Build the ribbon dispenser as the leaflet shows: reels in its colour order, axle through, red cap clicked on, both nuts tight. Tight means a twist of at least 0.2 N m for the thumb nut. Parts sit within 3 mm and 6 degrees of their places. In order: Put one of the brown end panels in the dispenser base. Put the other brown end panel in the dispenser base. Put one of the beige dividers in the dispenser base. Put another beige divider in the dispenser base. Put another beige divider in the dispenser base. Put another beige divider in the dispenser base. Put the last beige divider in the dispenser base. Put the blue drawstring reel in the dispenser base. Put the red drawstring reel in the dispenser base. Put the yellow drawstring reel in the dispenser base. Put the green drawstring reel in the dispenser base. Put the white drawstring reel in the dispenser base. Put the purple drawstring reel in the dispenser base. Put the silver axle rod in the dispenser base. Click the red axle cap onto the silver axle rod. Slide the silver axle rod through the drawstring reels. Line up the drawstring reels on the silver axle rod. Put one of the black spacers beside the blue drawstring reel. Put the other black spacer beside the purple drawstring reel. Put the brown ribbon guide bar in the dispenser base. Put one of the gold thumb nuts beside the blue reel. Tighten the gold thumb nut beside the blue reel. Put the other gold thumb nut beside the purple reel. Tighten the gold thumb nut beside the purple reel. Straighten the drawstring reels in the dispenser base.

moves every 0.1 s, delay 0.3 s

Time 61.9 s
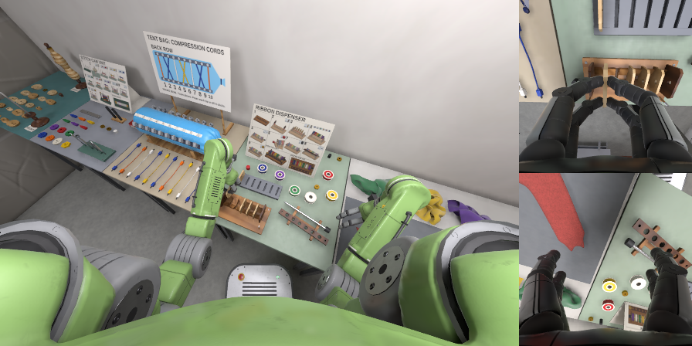C557 R599665302500600500400500501126t518426647i518574647m482574647r482426647e552629247 L468671340500600501592500460001t518508646i518491646m482491646r482508646e456625266 E500557

L499521497
L499516497
L499510498
L499505498
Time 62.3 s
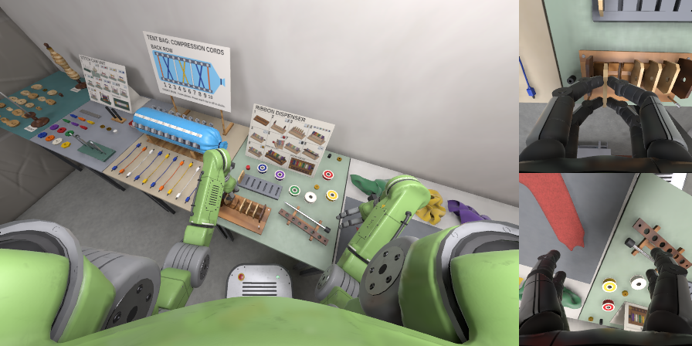C557 R599665302500600500400500501126t518426647i518574647m482574647r482426647e552629247 L467680338499600500592500460001t518508646i518491646m482491646r482508646e455628263 E500557

hold
hold
hold
L500503500
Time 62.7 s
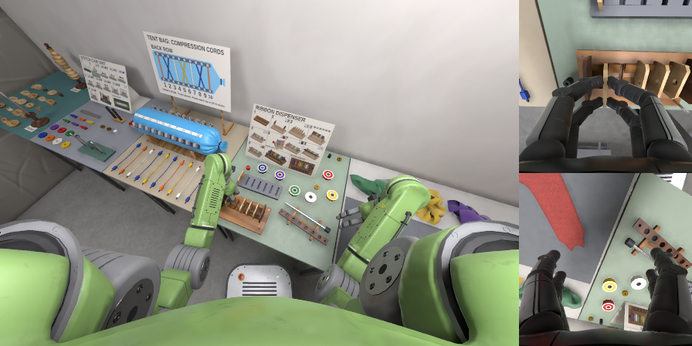C557 R599665302500600500400500501126t518426647i518574647m482574647r482426647e552629247 L466683338499600500592500461001t518508646i518491646m482491646r482508646e455629262 E500557

L501506501
L502508501
L501508501
L500506500
L499503500
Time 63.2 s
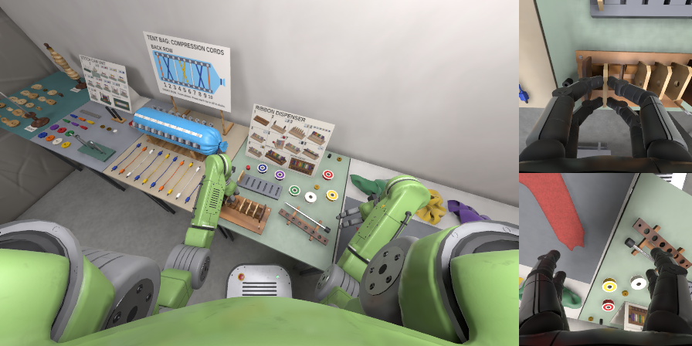C557 R599665302500600500400500501126t518426647i518574647m482574647r482426647e552629247 L467685338499600500592501461001t518508646i518491646m482491646r482508646e455630262 E500557

L499502499
L500503499
L500503499
L500503499
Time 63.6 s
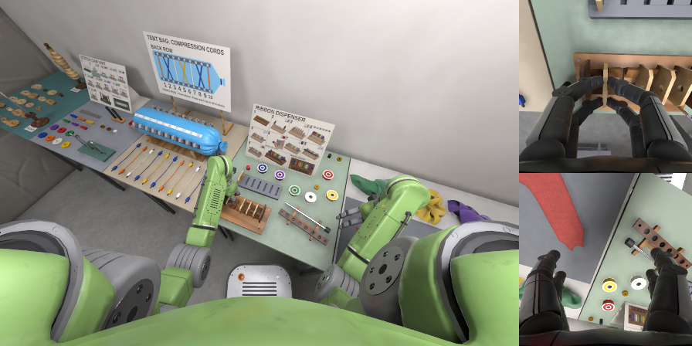C557 R598665302500600500400500501126t518426647i518574647m482574647r482426647e552629247 L467688339499600500592501461001t518508646i518491646m482491646r482508646e455631263 E500557

hold
hold
hold
hold
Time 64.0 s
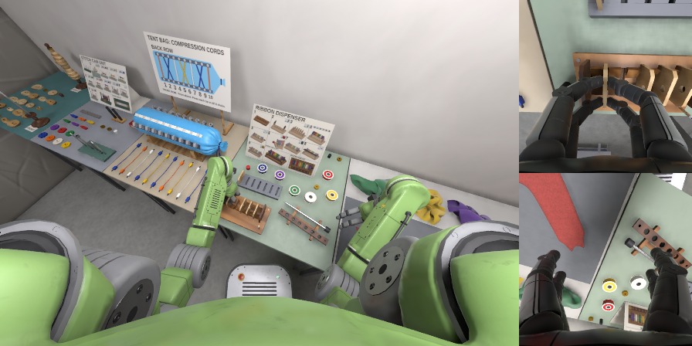C557 R599665302500600500400500501126t518426647i518574647m482574647r482426647e552629247 L467689339499600500592501461001t518508646i518491646m482491646r482508646e455631263 E500557

L501499499502500502500t500493497i500511495m500512495r500488495
L501499500503500505500t500498499i500504498m500504498r500496498
L501499500504500507500t500501500i500499500m500499500r500501500
L502498499504500508500t500501500i500499500m500499500r500501500
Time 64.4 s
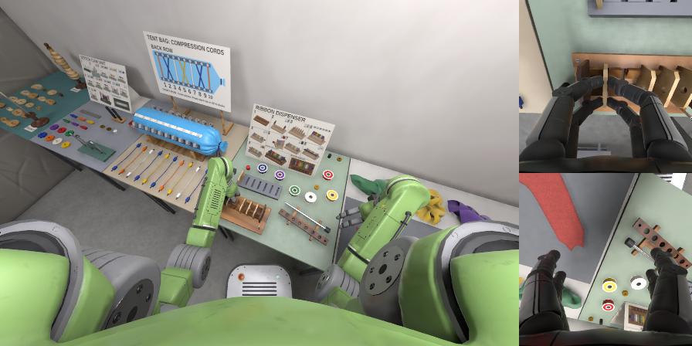C557 R599665302500600500400500501126t518426647i518574647m482574647r482426647e552629247 L467689338499600500592501461001t518508646i518491646m482491646r482508646e455631262 E500557

L501498499503500506500t500502500i500498500m500498500r500502500
L500499499t500502500i500498500m500498500r500502500
Lt500504500i500496500m500496500r500504500
Li500498500m500497500r500504500
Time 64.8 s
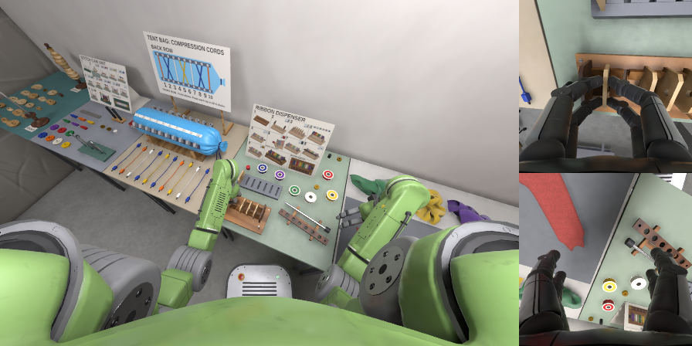C557 R598665302500600500400500501126t518426647i518574647m482574647r482426647e552629247 L467689339490599504591511461005t518510646i518489646m482489646r482509646e456631261 E500557

Lt500503500i500498500r500504500
Lm500499500
L500498499t500501500m500499500
L500494499i500499500
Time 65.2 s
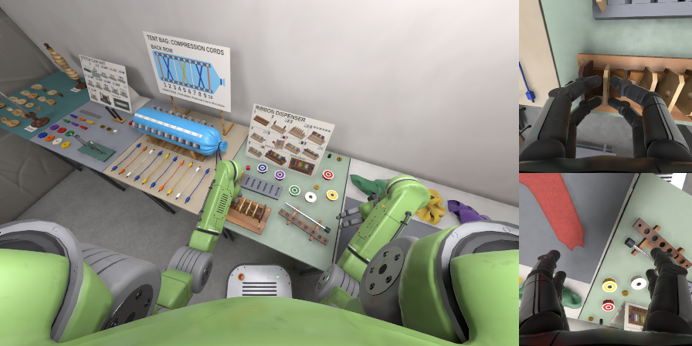C557 R598665302500600500400500501126t518426647i518574647m482574647r482426647e552629247 L467688339488599505591513461011t518513646i518486646m482486646r482513646e456631261 E500557

L501489500t500501500
L503484503
L505483509499500499500
L507487520499500497500
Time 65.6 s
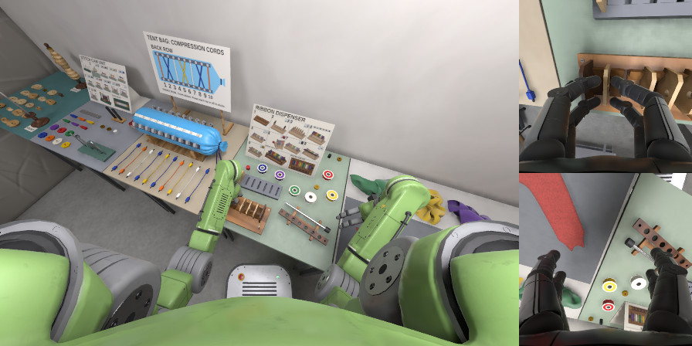C557 R598665302500600500400500501126t518426647i518574647m482574647r482426647e552629247 L467687339488599506591513461014t518515646i518485646m482485646r482515646e456631261 E500557

L509493529498500497500
L511497537498499496500
L512499541499499496500r500501500
L511499542499499496500i500499500
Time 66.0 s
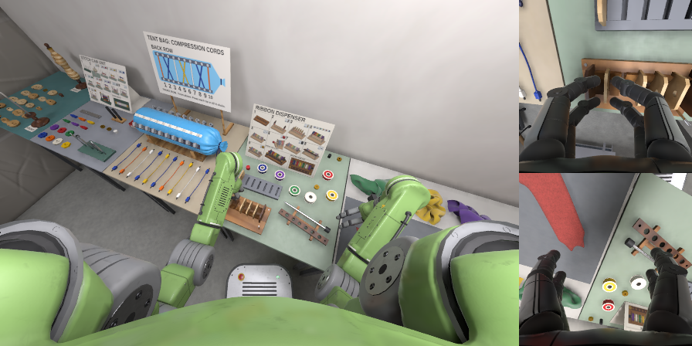C557 R599665302500600500400500501126t518426647i518574647m482574647r482426647e552629247 L470681345490599504591511461015t518516646i518485646m482485646r482515646e458628271 E500557

L510500539499500495500
L509502532500500495500
L507505524
L503509514501499498500
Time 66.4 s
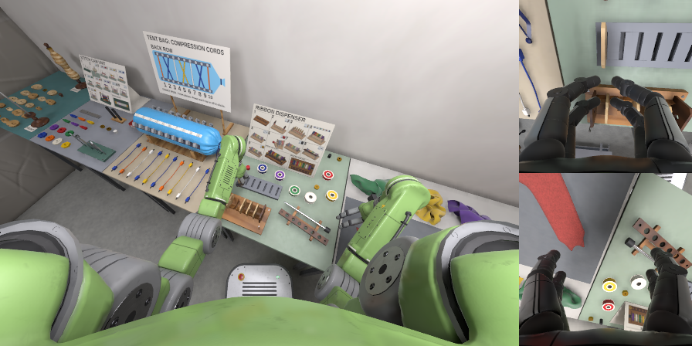C557 R598665302500600500400500501126t518426647i518574647m482574647r482426647e552629246 L476681362495600500592504462015t518516646i518485646m482485646r482516646e462622289 E500557

L501513505
L500516500
L500517498
L499513499
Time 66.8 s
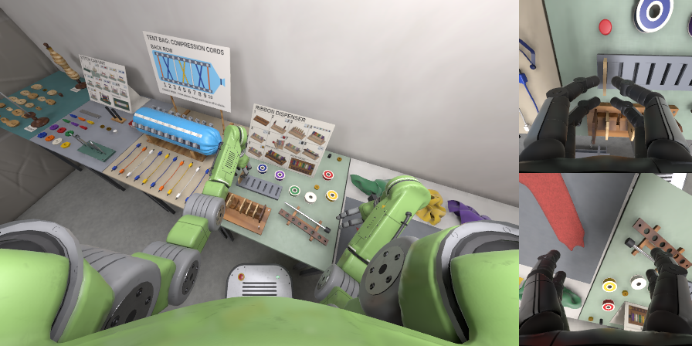C557 R598665301500600500400500501126t518426647i518574647m482574647r482426647e551629246 L478684372499600499593500462016t518516646i518484646m482485646r482516646e463620296 E500557

L499508500
L499503500
hold
hold
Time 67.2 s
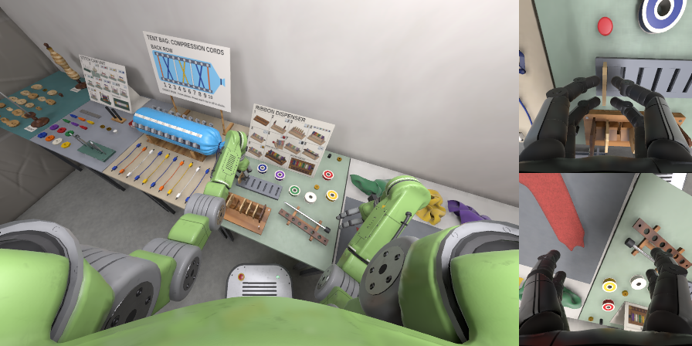C557 R598665301500600500400500501126t518426647i518574647m482574647r482426647e552629247 L479690372500600500593500462016t518516646i518484646m482485646r482516646e463621296 E500557

hold
L499498499t500497500i500503500m500503500r500497500
L498497499t500497499i500504499m500505498r500495498
Lt500499500i500501500m500502500r500498500
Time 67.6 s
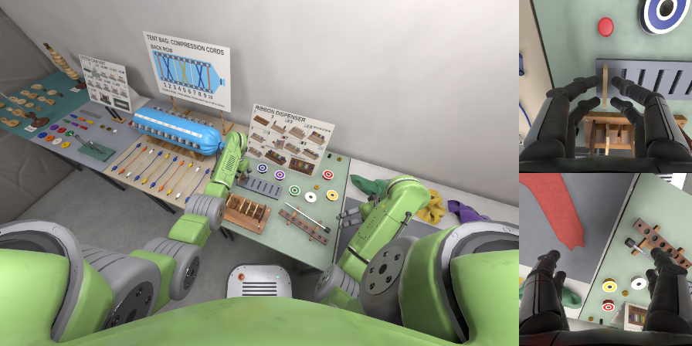C557 R598665301500600500400500501126t518426647i518574647m482574647r482426647e552629246 L478691372500600500593500462016t518516646i518484646m482485646r482516646e463621296 E500557

Lt500496500i500504500m500504500r500496500
Lt500497501i500503501
Lt500496501m500504501r500496501
Lt500496500i500504500m500504500r500496500
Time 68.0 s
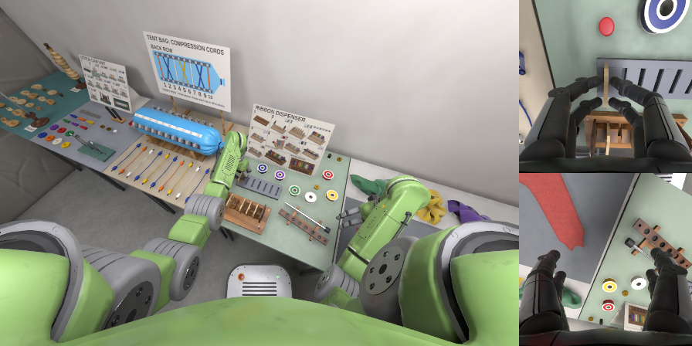C557 R598665301500600500400500501126t518426647i518574647m482574647r482426647e552629246 L478691372500600500593500462011t518513646i518487646m482488646r482513646e463621296 E500557

Lt500495500i500505500m500502500r500495500
Lt500499499i500501499r500499499
Lt500495498i500507497m500508497r500493497
Lt500491495i500513493m500515493r500487493
Lt500488494i500517492m500518491r500483492
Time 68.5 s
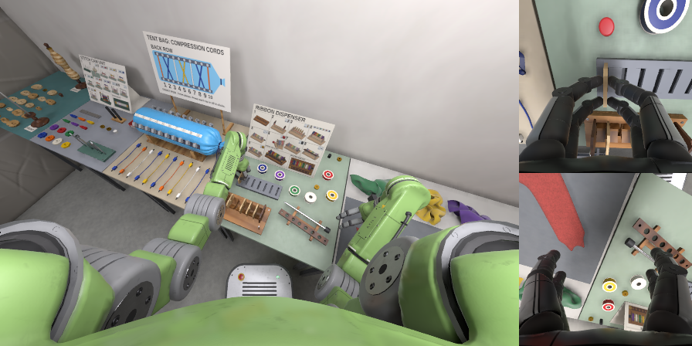C557 R598665302500600500400500501126t518426647i518574647m482574647r482426647e552629247 L478690372500600500593500462004t518509647i518490647m482490647r482510647e463621296 E500557

hold
L499496499
L499493499
L499491500
L500488499
L500482498
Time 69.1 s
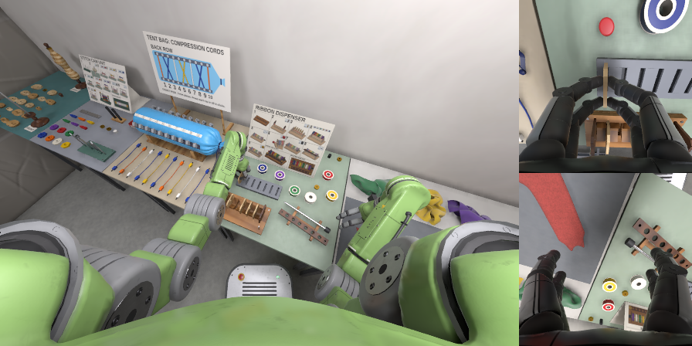C557 R598665301500600500400500501126t518426647i518574647m482574647r482426647e552629246 L478690372500600500593500462001t518508646i518491646m482492646r482508646e463621296 E500557

L499476497
L498471496
L497469493
L498473486
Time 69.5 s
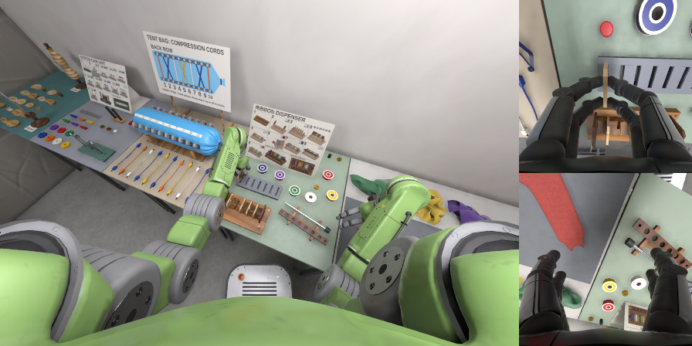C557 R598665301500600500400500501126t518426647i518574647m482574647r482426647e552629246 L478682372500600501593500462001t518508646i518491646m482492646r482508646e462620295 E500557

L498479478
L497487470499501500500
L497494463
L496498458
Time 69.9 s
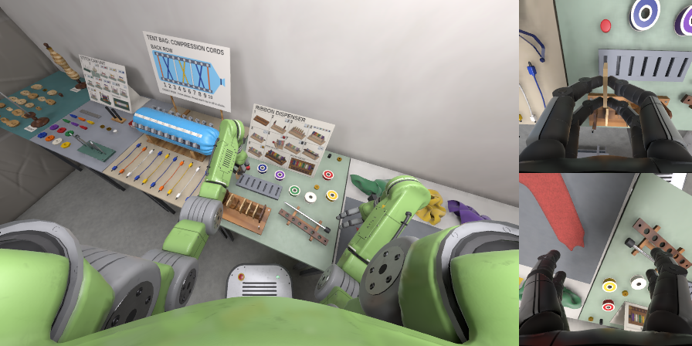C557 R598665301500600500400500501126t518426647i518574647m482574647r482426647e552629246 L477671366500600501593500462001t518508646i518491646m482492646r482508646e461618290 E500557

L496500457499501500500
L496502457
L497504460
L497507468
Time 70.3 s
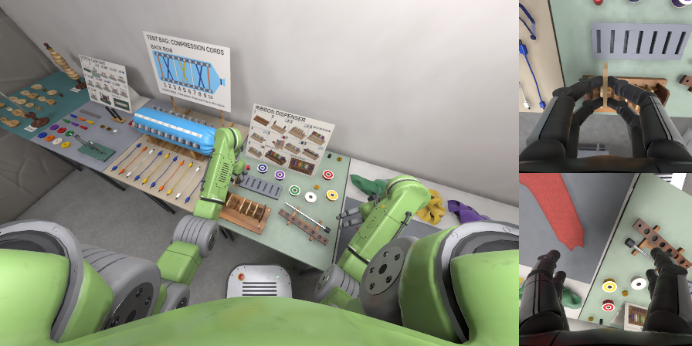C557 R598665302500600500400500501126t518426647i518574647m482574647r482426647e552629247 L476669350500600501592500461001t518508646i518491646m482492646r482508646e459622275 E500557

L497511478
L498516488499501501500
L499519494
L499520497499500500500
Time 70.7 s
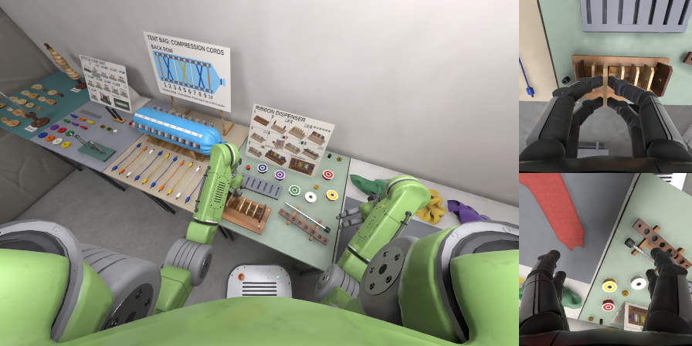C557 R599665302500600500400500501126t518426647i518574647m482574647r482426647e552629247 L474672337500600501592500461001t518508646i518491646m482492646r482508646e456625263 E500557

L498519497
L498514497
L499509497
L500504498
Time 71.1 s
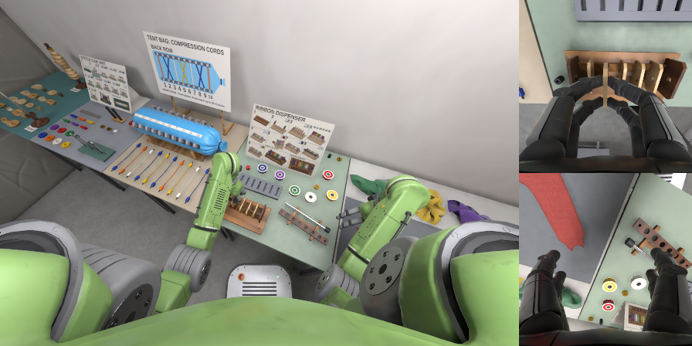C557 R598665302500600500400500501126t518426647i518574647m482574647r482426647e552629247 L474680335500600499592500460001t518508646i518491646m482492646r482508646e456628261 E500557

hold
hold
L500503499
L500506499501501500500
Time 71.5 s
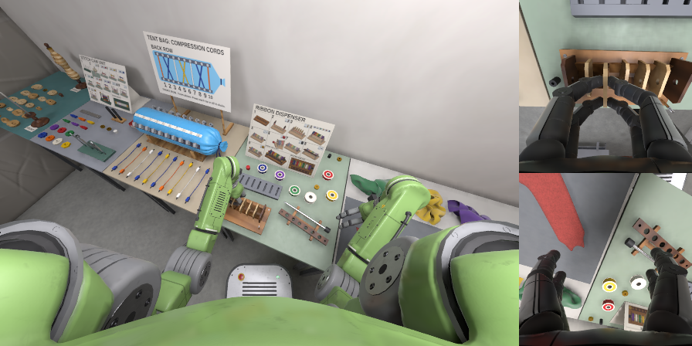C557 R599665302500600500400500501126t518426647i518574647m482574647r482426647e552629247 L474683335500600500592500460001t518508646i518491646m482492646r482508646e456629260 E500557

L500508499
L500508499500501500500
L500505498
L500504498
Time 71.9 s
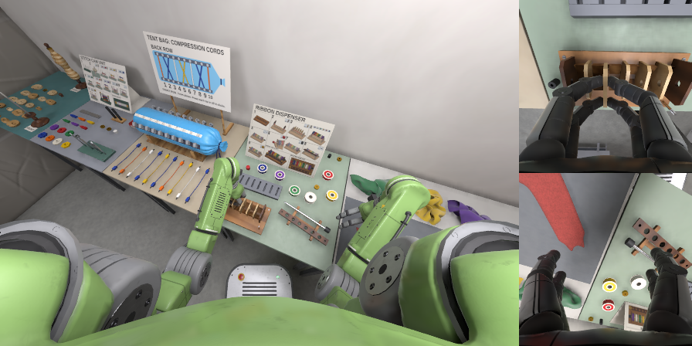C557 R598665302500600500400500501126t518426647i518574647m482574647r482426647e552629247 L474685335500600500591501460001t518508646i518491646m482492646r482508646e456630260 E500557

L499503499
L499503499
L500503499
L500503499
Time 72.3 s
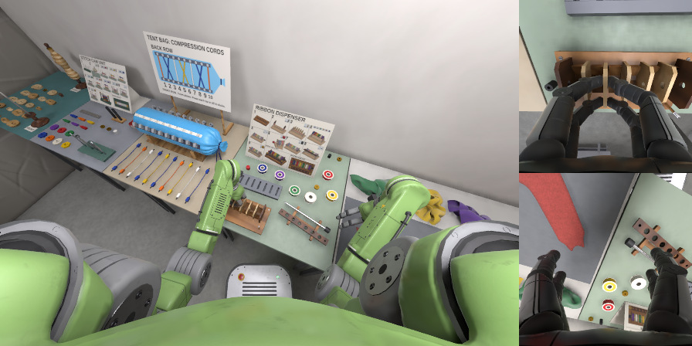C557 R598665302500600500400500501126t518426647i518574647m482574647r482426647e552629247 L474687335499600500591501459001t518508646i518491646m482492646r482508646e456631260 E500557

L500503499
L500502500
L499501500
L499500499
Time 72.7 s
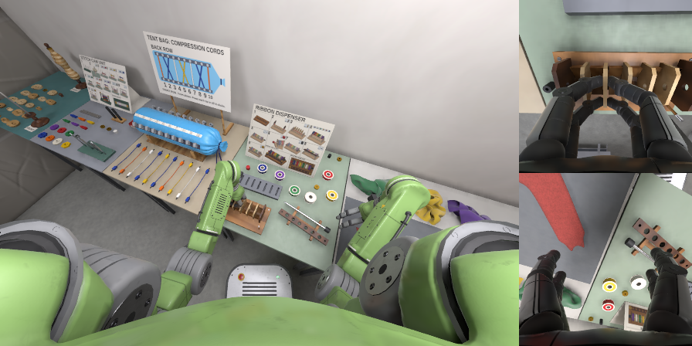C557 R598665302500600500400500501126t518426647i518574647m482574647r482426647e552629247 L474689335500600500591500459001t518508646i518491646m482492646r482508646e456631260 E500557

hold
hold
Lt500495498i500508497m500509497r500492497
L500499498t500501500i500501500m500501500r500499500
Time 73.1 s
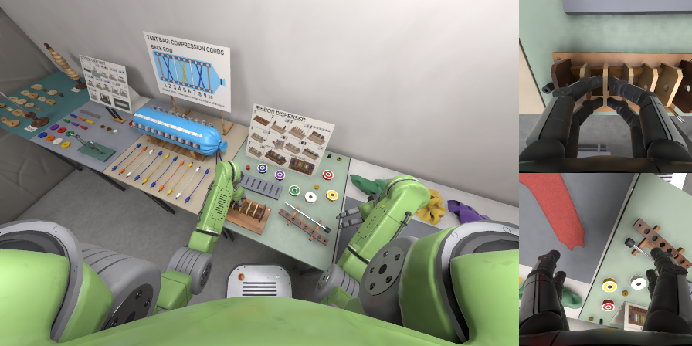C557 R598665302500600500400500501126t518426647i518574647m482574647r482426647e552629247 L474690335500600500591500459001t518508646i518491646m482492646r482508646e456631260 E500557

Li500499500m500499500r500501500
Lt500501500i500498500m500499500r500501500
L500498499t500501499i500498499m500498499r500502499
Lt500502499i500497499m500498499r500503499
Lt500505500i500495500m500495500r500505500
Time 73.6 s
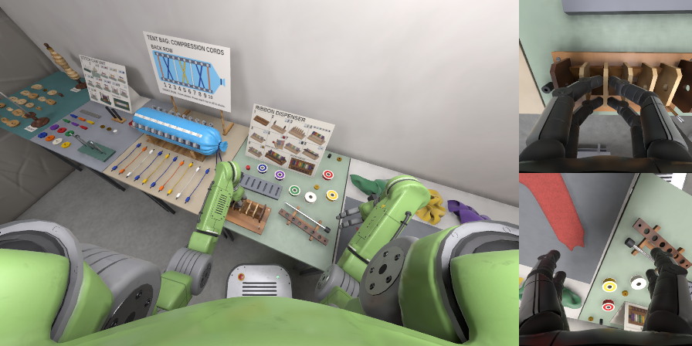C557 R598665302500600500400500501126t518426647i518574647m482574647r482426647e552629247 L474689334499600500591500459005t518510647i518489646m482490647r482510647e456631260 E500557

Li500496500
Li500498501
hold
L500498499t500501500
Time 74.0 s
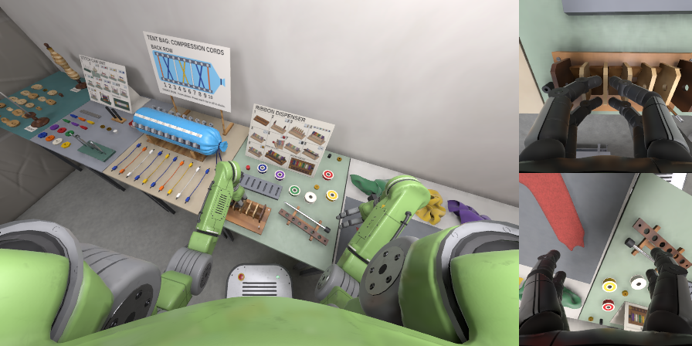C557 R598665302500600500400500501126t518426647i518574647m482574647r482426647e552629247 L474689334499600500591500459013t518514646i518485646m482486647r482514646e456631260 E500557

L500493499
L500488499
L501482500
L502479501501500499500t500503500i500497500m500497500r500503500
L506478503503500499500t500506500i500494500m500494500r500506500
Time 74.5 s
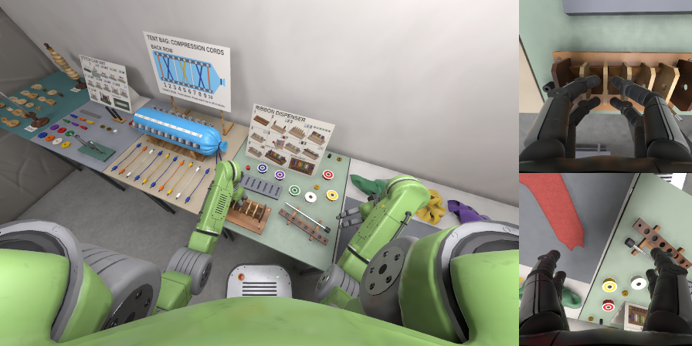C557 R598665302500600500400500501126t518426647i518574647m482574647r482426647e552629247 L474687334499600500591501459015t518515646i518485647m482485647r482515646e456630260 E500557

L510479505504500498500t500503500i500497500m500497500r500503500
L514479508505500498500t500506500i500493500m500493500r500507500
L516480510506499497500t500502500i500497500m500497500r500503500
L517481511506499497500t500507500i500492500m500492500r500508500
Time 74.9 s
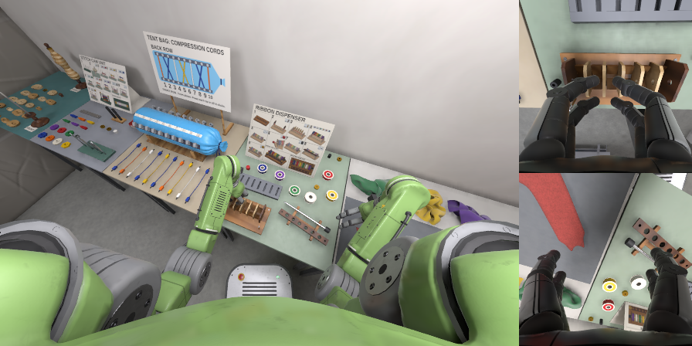C557 R599665302500600500400500501126t518426647i518574647m482574647r482426647e552629247 L476680335500600502591501459020t518518646i518482647m482483647r482517646e456629260 E500557

L516483510506499497500t500502500i500498500m500497500r500502500
L513486507505500498500t500507500i500493500m500493500r500507500
L508491504504500498500t500510500i500489500m500490500r500511500
L503495502t500512500i500488500m500488500r500512500
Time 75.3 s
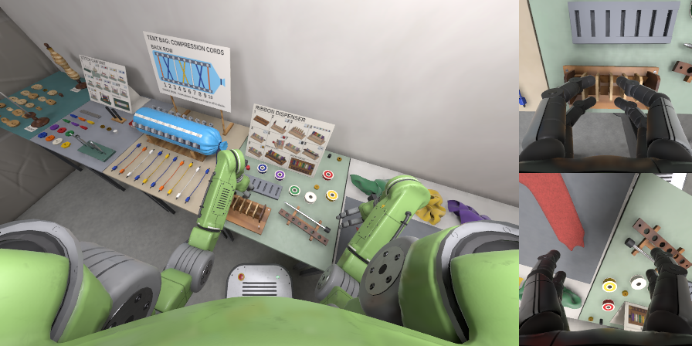C557 R598665302500600500400500501126t518426647i518574647m482574647r482426647e552629247 L483671340504599511592500460031t518523646i518477647m482477647r482523647e457627262 E500557

Li500491500r500509500
L500499499
hold
Lt500501500
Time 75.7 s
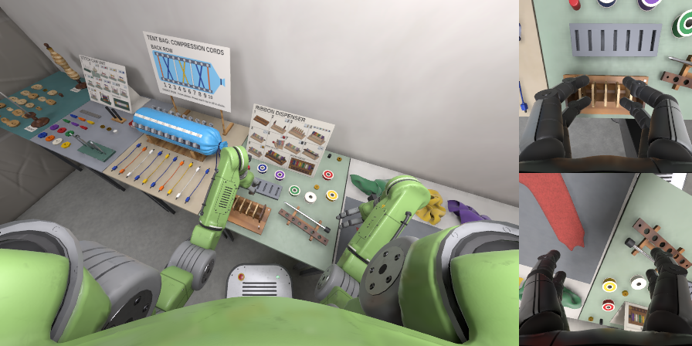C557 R598665302500600500400500501126t518426647i518574647m482574647r482426647e552629247 L487667343507598516592500460051t518534647i518467647m482467647r482533647e458627263 E500557

Lt500506501i500494501m500494501r500506501
Lt500517503i500483502m500483502r500517502
Lt500528502i500471501m500471501r500529501
Lt500526500i500470499m500470499r500530499
Lt500519498i500479498r500521498
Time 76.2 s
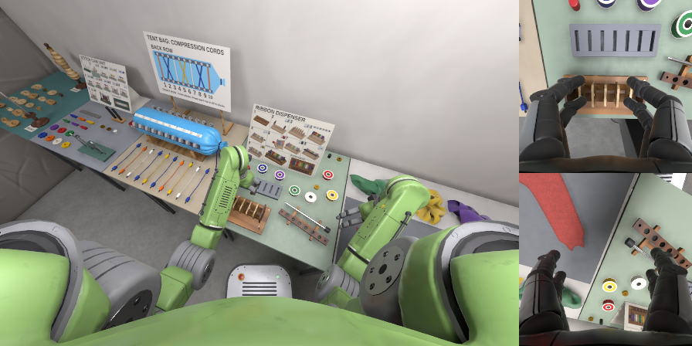C557 R598665302500600500400500501126t518426647i518574647m482574647r482426647e552629247 L487667343507598516592500460066t518541647i518460647m482460647r482540647e458627263 E500557

Lt500510498i500490498m500490498
Lt500505498
Lt500502499
L500500499t500497500i500502500m500502500r500497500
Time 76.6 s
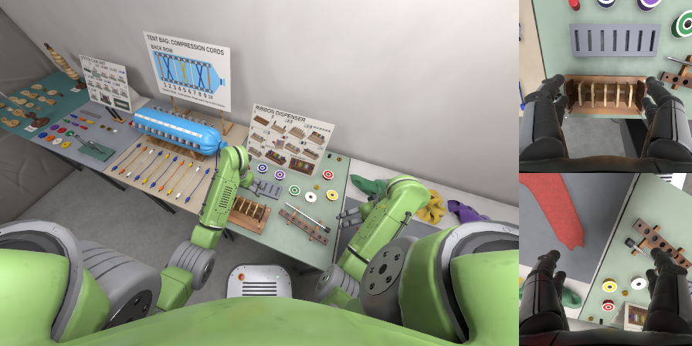C557 R598665302500600500400500501126t518426647i518574647m482574647r482426647e552629247 L487667343507598516592500460126t518571648i518428647m482428648r482572647e458627263 E500557

L506502503503501499500t500495501i500504501m500504501r500496501
L513504508506503497500t500491502i500509503m500509503r500491503
L520506512509504495500t500497499i500503499m500502499r500498499
L524508515510505494500t500496499i500507499m500506499r500495499
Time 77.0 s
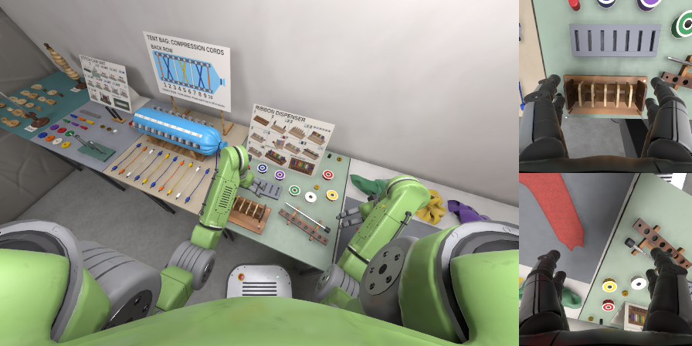C557 R598665302500600500400500501126t518426647i518574647m482574647r482426647e552629247 L487667343507598516592500460126t518572647i518428647m482428647r482572647e458628263 E500557

L526508518512506494500t500493499i500507498m500506498r500493498
L526508520513506494500t500491500i500509499m500509499r500491499
L526508519512506493500t500492499i500510499m500510499r500490499
L525508516511506493500t500494500i500511500m500511500r500489500
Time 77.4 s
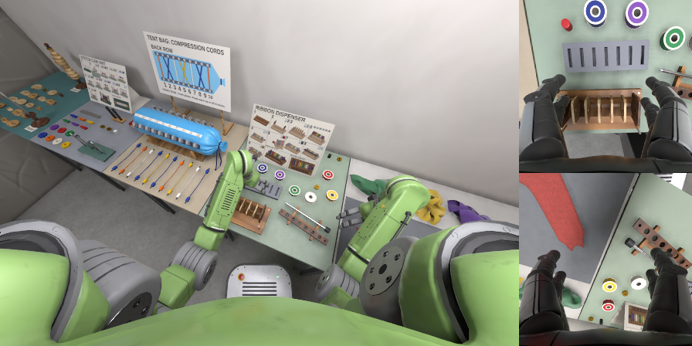C557 R598665302500600500400500501126t518426647i518574647m482574647r482426647e552629247 L497670349515595528589499454114t518566647i518436647m482435648r482566647e459631263 E500557

L519507513510505495500t500494500i500512500m500511500r500488500
L513504509507503496500t500494500i500505500m500505500r500495500
L506501504t500493500i500505500m500504500r500495500
Li500501500m500501500r500499500
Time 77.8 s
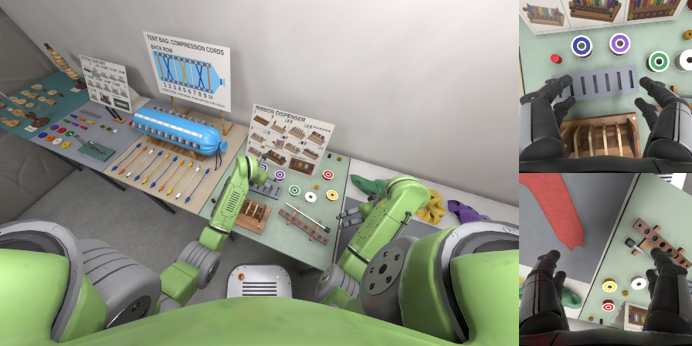C557 R598665302500600500400500501126t518426647i518574647m482574647r482426647e552629247 L507674357524589539585500447094t518556647i518446646m482445647r482555647e460634264 E500557

L499500499501500499500t500501500i500508500m500507500r500492500
Lt500502500i500501500m500502500r500498500
Lt500497500m500502500
Lt500497500i500501500m500502500r500498500
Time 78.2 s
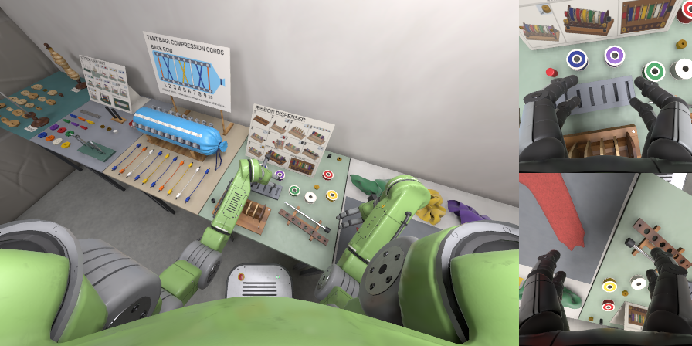C557 R598665302500600500400500501126t518426647i518574647m482574647r482426647e552629247 L511675360529585544584500445079t518548647i518453647m482452647r482547647e460635264 E500557

Lt500501501i500498501m500498501r500502501
Lt500512502i500488502m500488502r500512502
Lt500519501i500478501m500478501r500522501
Lt500522499i500478500m500478500r500523500
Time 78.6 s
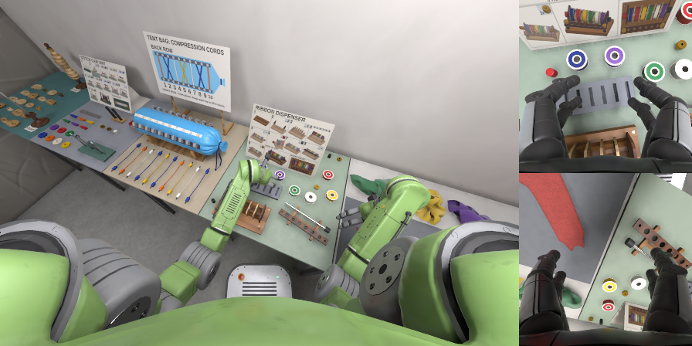C557 R598665302500600500400500501126t518426647i518574647m482574647r482426647e552629247 L511675360529585544584500445076t518547647i518456647m482455647r482544647e460635263 E500557

Lt500513499i500485499
Lt500507499i500489498m500490498r500511498
Lt500503500
Lt500504499
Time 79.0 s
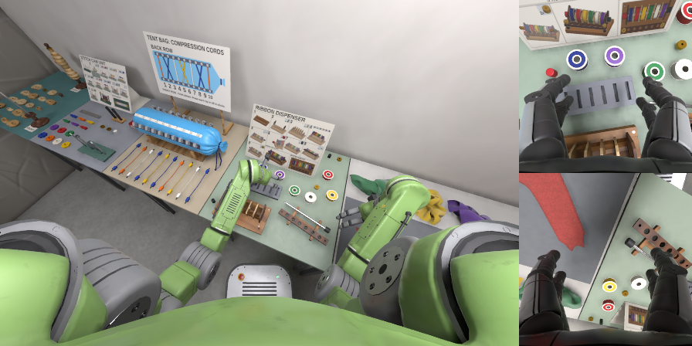C557 R598665302500600500400500501126t518426647i518574647m482574647r482426647e552629247 L511675360529585544584500445120t518569648i518434648m482433648r482566648e460635263 E500557

L499499500501500500500t500499500i500501500m500500499r500499500
L498501503503498500500t500498500i500501500m500501500r500499500
L498504507505496499500t500497500i500502500m500502500r500498500
L498506511507494497500t500496500i500504500m500504500r500496500
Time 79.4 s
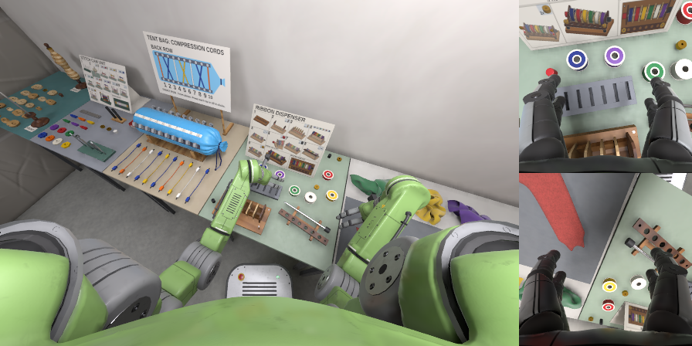C557 R598665302500600500400500501126t518426647i518574647m482574647r482426647e552629247 L511675360529585544584500445126t518575647i518426647m482427647r482574647e460635263 E500557

L497507515509492496500i500504500m500505500r500496500
L496508516511491496500t500496500i500504500m500505500r500496500
L496508516511490496500t500495500i500504500m500504500r500496500
L497508516511490496500t500491500i500504500m500504500r500496500
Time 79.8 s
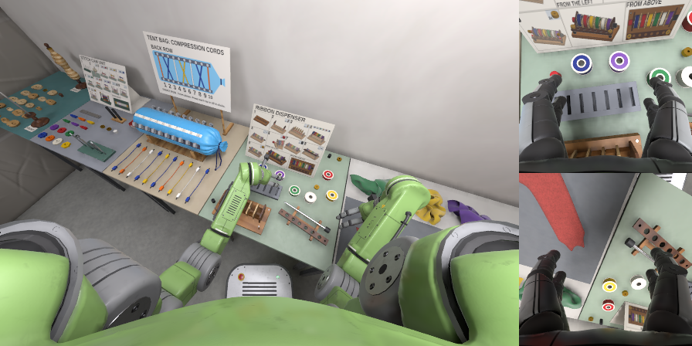C557 R598665302500600500400500501126t518426647i518574647m482574647r482426647e552629247 L510677364528580553587502451124t518570647i518430647m482431647r482570647e459637262 E500557

L497507517512491496500t500491500i500506500m500507500r500494500
L496507517512491496500t500492499i500509499m500504499r500491499
L496508516511490496500t500494499i500505499m500506499r500495499
L497507516511490496500t500495500i500504500m500504500r500496500
